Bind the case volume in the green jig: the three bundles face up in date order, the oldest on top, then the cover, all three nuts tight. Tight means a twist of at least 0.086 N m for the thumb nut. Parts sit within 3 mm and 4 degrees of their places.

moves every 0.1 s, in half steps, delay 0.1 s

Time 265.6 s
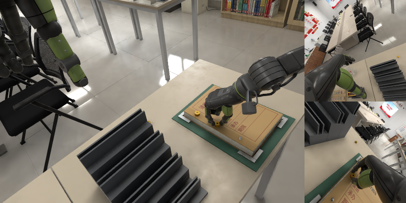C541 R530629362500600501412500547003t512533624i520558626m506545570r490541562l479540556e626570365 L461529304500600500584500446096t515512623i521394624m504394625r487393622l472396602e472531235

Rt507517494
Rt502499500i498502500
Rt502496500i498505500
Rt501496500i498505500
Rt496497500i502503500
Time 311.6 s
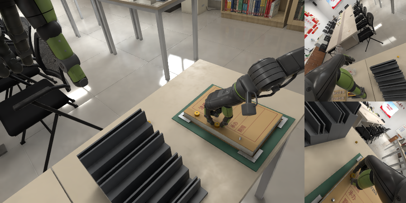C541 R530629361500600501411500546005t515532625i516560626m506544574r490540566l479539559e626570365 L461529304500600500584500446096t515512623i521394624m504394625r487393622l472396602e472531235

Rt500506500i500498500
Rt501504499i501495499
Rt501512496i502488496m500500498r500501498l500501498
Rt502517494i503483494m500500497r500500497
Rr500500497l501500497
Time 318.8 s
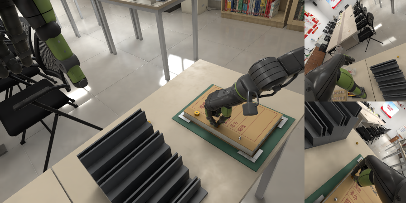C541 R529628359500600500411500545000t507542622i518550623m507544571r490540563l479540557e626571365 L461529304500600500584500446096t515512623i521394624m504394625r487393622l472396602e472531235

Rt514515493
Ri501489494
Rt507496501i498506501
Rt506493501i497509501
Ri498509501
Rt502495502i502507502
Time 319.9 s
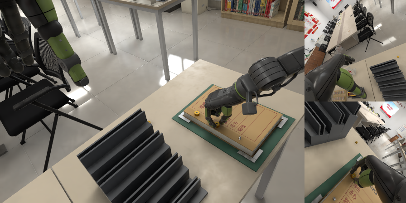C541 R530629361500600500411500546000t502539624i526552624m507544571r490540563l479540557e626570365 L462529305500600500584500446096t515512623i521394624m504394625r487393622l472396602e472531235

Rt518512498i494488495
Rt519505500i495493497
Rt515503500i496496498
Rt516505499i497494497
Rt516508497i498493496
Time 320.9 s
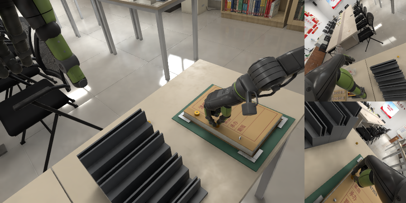C541 R529628360500600500411500545000t505541622i518552624m507544571r490540563l479540557e625571365 L461529304500600500584500446096t515512623i521394624m504394625r487393622l472396602e472531235

Rt510498501i499502500
Rt510495501i499506500
Rt509494501i498507500
R508500508t506495501i501506500
Rt498498502i505502501
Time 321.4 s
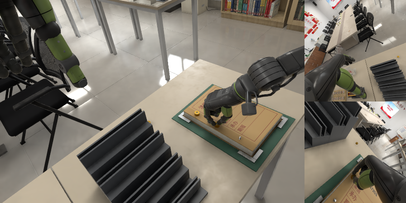C541 R529628361500600501411500546000t512538621i517557623m507544571r490540563l479540557e626570365 L461529304500600500584500446096t515512623i521394624m504394625r487393622l472396602e472531235

Rt491503501i509495500
Rt490505501i508492500
Rt494505500i503492499
Rt505506500i497492498
Rt513507499i494489496
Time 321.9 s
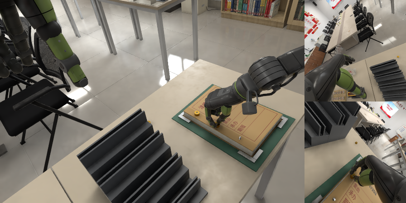C541 R530628361500600501411500546000t505544623i525548623m507544571r490540563l479540557e626570365 L461529304500600500584500446096t515512623i521394624m504394625r487393622l472396602e472531235

Rt515508498i495490496
Rt514502500i496496498
Rt514504499
Rt514506498i498495497
Rt513509496i498494496
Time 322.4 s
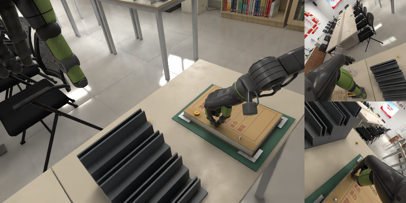C541 R529628360500600500411500546000t508542623i521549624m507544571r490540563l479540557e626570365 L461529304500600500584500446096t515512623i521394624m504394625r487393622l472396602e472531235

Rt513511495i498492495
Rt513513494i499490494
Rt513515493i500489494
Rt513515493i501488494
Rt513516493
Rt507496501i499506501
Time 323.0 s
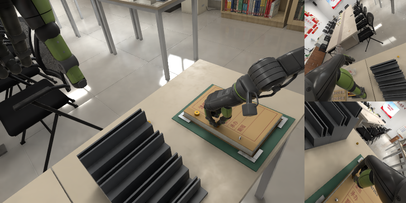C541 R529628359500600500411500545000t507541622i517550623m507544571r490540563l479540557e625571366 L461529304500600500584500446096t515512623i521394624m504394625r487393622l472396602e472531235

Rt507493501i499509501
Rt506494501i500509501
Rt500496501i503506501
Rt492503501i507499501
R503500503t490508501i508494501
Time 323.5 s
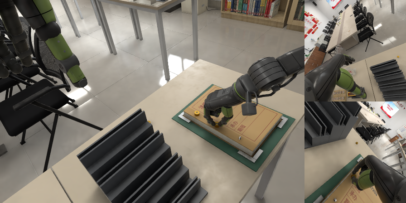C541 R529629361500600500411500546000t511535622i519556623m507544571r490540563l479540557e626570365 L461529304500600500584500446096t515512623i521394624m504394625r487393622l472396602e472531235

Rt494509500i505493500
Rt503510499i499492499
Rt513510498i494490496
Rt517510498i493487495
Rt517503500i495494498
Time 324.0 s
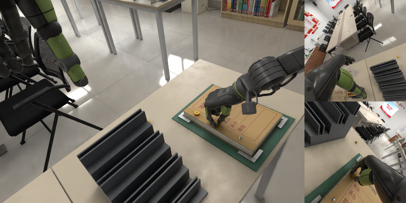C541 R530629361500600501411500546000t503542623i525550624m507544571r490540563l479540557e626570365 L461529304500600500584500446096t515512623i521394624m504394625r487393622l472396602e472531235

Rt517503500i498496498
Rt519506499i499497498
Rt519508498i498495497
Rt519510496i498491495
Rt519512495i499489494
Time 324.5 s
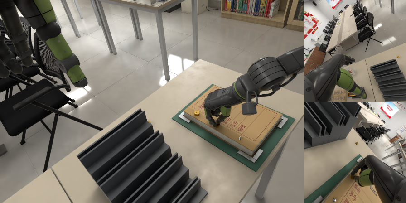C541 R529628360500600500411500545000t503542622i520551624m507544571r490540563l479540557e626570365 L461529304500600500584500446096t515512623i521394624m504394625r487393622l472396602e472531235

Rt517514494
Rt516515494i501486493
Rt515516494
Rt511513495i501487493
Rt510503499i499496497
Rt508494501i497506500
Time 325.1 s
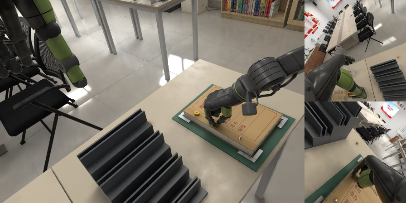C541 R529628360500600500411500546000t506541622i520552624m507544571r490540563l479540557e626570365 L461529304500600500584500446096t515512623i521394624m504394625r487393622l472396602e472531235

Rt507492501i496507500
Rt506493502i498506501
Rt501495502i501503501
Rt497497501i503500500
Rt500499500i500500501
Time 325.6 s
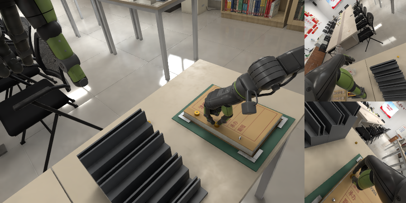C541 R529628361500600501411500546000t513538622i518558624m507544571r490540563l479540557e626570365 L461529305500600500584500446096t515512623i521394624m504394625r487393622l472396602e472531235

Rt500499501m500500501r500500501
Rt502497502i498501501m500500503r500500502l500500502
Rt503496503i499501501
Rt503493503i498503500r500500502l500499502
Rt503491503i498503500
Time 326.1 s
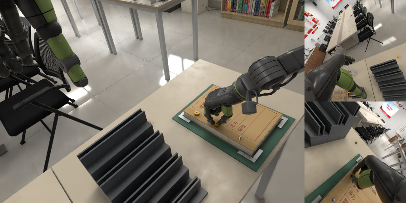C541 R530628361500600501411500546000t514538623i517559626m507544573r490540565l479540559e626570365 L461529304500600500584500446096t515512623i521394624m504394625r487393622l472396602e472531235

R499498498t503490503i499502500
R500498496t503490503
R502500495t502490502
Rt500497500
Rt499503499
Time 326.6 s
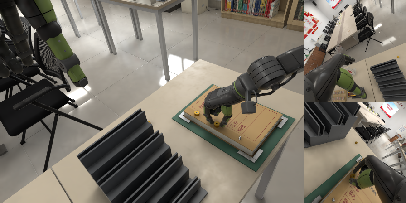C541 R530628361500600501411500546010t517528626i515562626m507544574r490540566l479539560e626570365 L461529304500600500584500446096t515512623i521394624m504394625r487393622l472396602e472531235

Rt498505499
Ri500498500
Rt499507500i501494500
Rt500506500
Rt500501500
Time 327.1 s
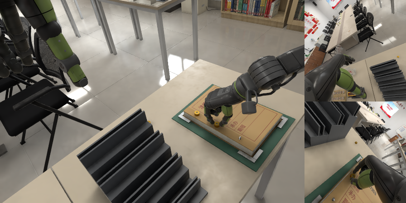C541 R530628361500600501411500546004t515532625i516560626m507544574r490540566l479539560e626570365 L461529304500600500584500446096t515512623i521394624m504394625r487393622l472396602e472531235

Rt501506498i501494498l500500499
R501502497t501508497i501492497m500499498r500501498l500500498
Rt500510497i501491497m500500497r500500497l500500497
Rt500508498i501493498
Rt500507498i501492497m500500497r500500497l500500498
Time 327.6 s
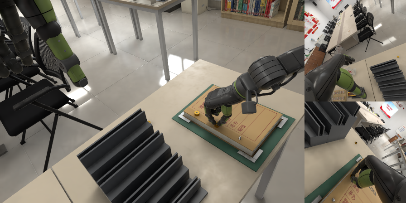C541 R529628361500600501411500546000t515539623i516555625m507544572r490540564l479539558e626570365 L461529304500600500584500446096t515512623i521394624m504394625r487393622l472396602e472531235

Rt501508498i502491497m500500497l500501498
Rt501509497i502490496m500500497r500500497
R501500497
Rt501511496i502488495m500500497r500501498l500501498
R501502497
Rt501513495i502486494m500500497r500501498l500501498
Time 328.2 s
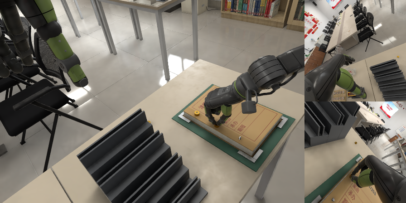C541 R529628361500600501411500546000t516539624i517554625m507544567r490541560l479540554e626570365 L461529304500600500584500446096t515512623i521394624m504394625r487393622l472396602e472531235

Rt501514495i502485494m500501498r499501498l500501498
hold
hold
Rm500500498r500501498l500500499
hold
hold
R503500497
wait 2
R501502497
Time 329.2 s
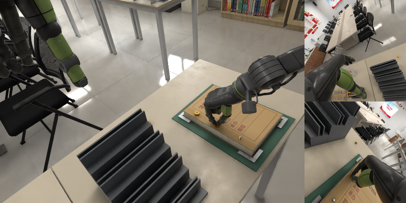C541 R529628361500600501411500546000t516539624i516554625m507545563r490543556l478541551e626570365 L461529304500600500584500446096t515512623i521394624m504394625r487393622l472396602e472531235

hold
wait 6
R501500497500502500500
R501500497500514500500
R501502497500526500500
R504502498500532500500
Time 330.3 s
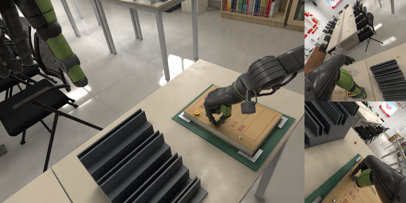C541 R529628361500600501415500552000t515539624i516554625m507545563r490543556l478541551e625571366 L461529304500600500584500446096t515512623i521394624m504394625r487393622l472396602e472531235

R504500498502532499500
R502502499501532497500
R502502499499532498500
R503502497500532500500
R503500497500532500500
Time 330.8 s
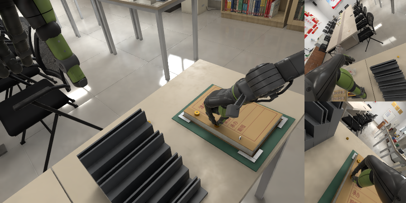C541 R529628361500600501431500572000t512539624i516553625m507545563r490543556l478541551e620575367 L461529304500600500584500446096t515512623i521394624m504394625r487393622l472396602e472531235

R501502497499532498500
R501502497499534498500
R503500497502534499500
R503502497502532499500
R502502499499532498500
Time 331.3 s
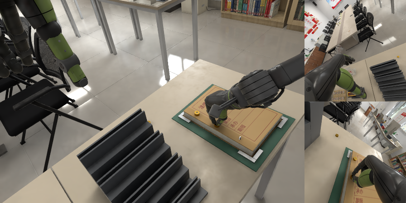C541 R529628361500600501457499590000t510540623i516553625m507545562r490543556l478541551e610581369 L461529304500600500584500446096t515512623i521394624m504394625r487393622l472396602e472531235

R502502499499532498500
R504500498499532498500
R502502499500524500500
R501502497500516500500
R501502497500512500500
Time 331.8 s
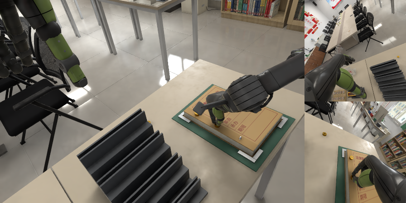C541 R529628362500600501480499598000t508539623i517552625m507545562r490543556l478541551e603584369 L461529304500600500584500446096t515512623i521394624m504394625r487393622l472396602e472531235

R501500497499512498500
R501502497499512498500
R501502497502510499500
R501500497502510499500
R501500497500512500500
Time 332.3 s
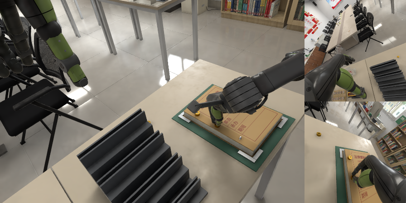C541 R529628362500600501489499599000t508539623i517552625m507545562r490543556l478541551e600586369 L461529304500600500584500446096t515512623i521394624m504394625r487393622l472396602e472531235

R501502497500512500500
hold
hold
R503500497500502500500
R502502499500512500500
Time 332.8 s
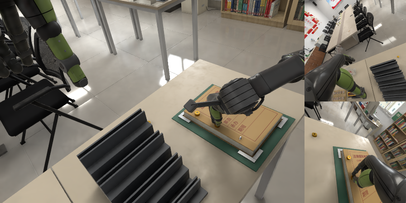C541 R529628362500600501495499600000t508539623i517552625m507545562r490543556l478541551e598586369 L461529304500600500584500446096t515512623i521394624m504394625r487393622l472396602e472531235

R502502499500520500500
R501500497500524500500
R501500497499524498500
R501500497499524498500
R501502497500524500500
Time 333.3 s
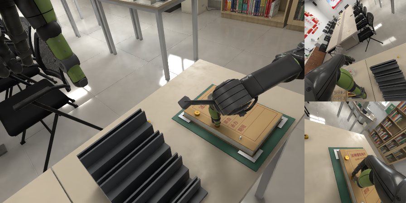C541 R528628362501600501514499599000t507539623i517551624m507545562r490543556l478541551e592582370 L461529304500600500584500446096t515512623i521394624m504394625r487393622l472396602e472531235

R501502497500524500500
R501500497500524500500
R501500497500524500500
R502500499500532500500
R502502499500546500500
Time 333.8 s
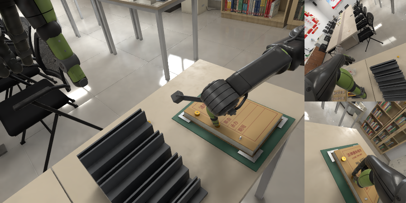C541 R528628363500600501536499593000t508540623i517551624m507545562r490543556l478541551e586573371 L461529304500600500584500446096t515512623i521394624m504394625r487393622l472396602e472531235

R502500499500554500500
R502500499500554500500
R504500498500558500500
R504500498500566500500
R502500499500572500500
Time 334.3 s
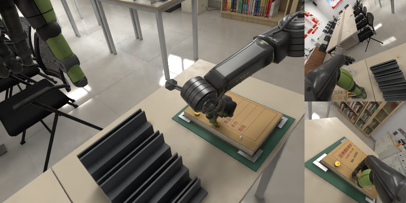C541 R529628363500600501577499564000t508541623i517549623m507545562r490543556l478541551e577566370 L461529304500600500584500446096t515512623i521394624m504394625r487393622l472396602e472531235

R502500499500574500500
R504500498501574502500t508512496i502490496
R504500500501574502500t506499502i499505503m499499509r500498507l501498506
R504500500500574500500t506500502i499503502m499499512r500498510l501498508
R504500500500576500500t506501502
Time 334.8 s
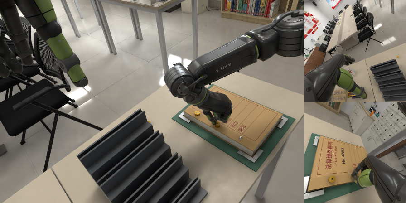C541 R529628364500600501600500501000t510540624i518547624m506544567r490541559l479540554e575567369 L461529304500600500584500446096t515512623i521394624m504394625r487393622l472396602e472531235

R506500498499576503500t506507498i500499499m500500504r500500504
R507500497499574503500t506511497i501496499m500500498r500500498l500500499
R507500497500574500500t506512496i501495498l500500497
R499496498500488500500t506513496i501494498m500500497r500500497
Rt506514495i501494497m500500497r500500497l500500498
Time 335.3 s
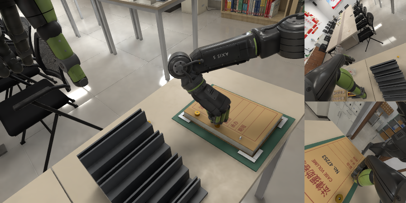C541 R530629364500600500581500442000t510541624i518546624m506544572r490540563l479539557e578569370 L461529304500600500584500446096t515512623i521394624m504394625r487393622l472396602e472531235

R496496495t506512496i501493497m500500497r500500497l500500498
Rt506507498i500497499m500500497r500501497l500501498
R501498497r500501499
R501498497500500500500
Rt506504499i500501500m500500502r500500502l500500501
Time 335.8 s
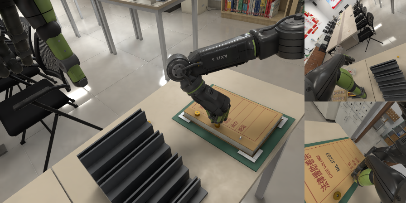C541 R530628364500600500591500459000t510541624i518547624m506544568r490541560l479540554e577569370 L461529304500600500584500446096t515512623i521394624m504394625r487393622l472396602e472531235

Rt505498500i498507501m500500505r500499504
Rt505494500i498511501m500500506r500499505l500500502
Ri498512502m500500505r500499504
Ri498512502r500500502l500500502
Rt501498501i497513503m500500501r500500501
